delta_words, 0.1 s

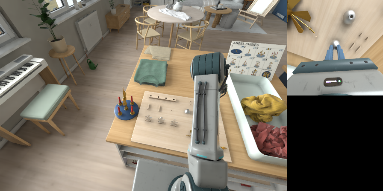R 414 722 514, -1 100 0, -36 0 93, 13. Base. Head 10 48. Camera 783, 0 74 67, 100 0 0

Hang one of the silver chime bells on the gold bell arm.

R left 38 up 25 away 1 ccw 5 close 13 B500500500
